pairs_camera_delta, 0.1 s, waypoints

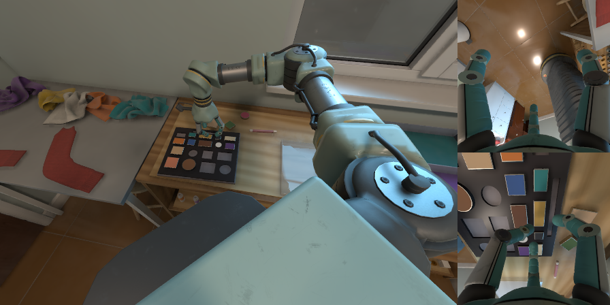R -83 -80 709, 1 59 81, 61 -64 46, 42, tips 0 -8 147, 37 22 147, -31 18 147. L -647 167 193, 0 58 81, 20 -79 57, 142, tips 0 82 147, 71 -41 147, -71 -41 147. Base. Head -34 54. Camera 598, 0 -58 -81

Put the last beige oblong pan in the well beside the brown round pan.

R: position x=+15 y=-35 z=+25 rotation rx=-0.1 ry=+13.3 rz=+19.3 grip=-1 thumb thumb_x=+0 thumb_y=+0 thumb_z=+0 index index_x=+0 index_y=+0 index_z=+0 middle middle_x=+0 middle_y=+0 middle_z=+0 | L: position x=+0 y=+0 z=+0 | base forward=+0 left=+0 turn_left=+0.0
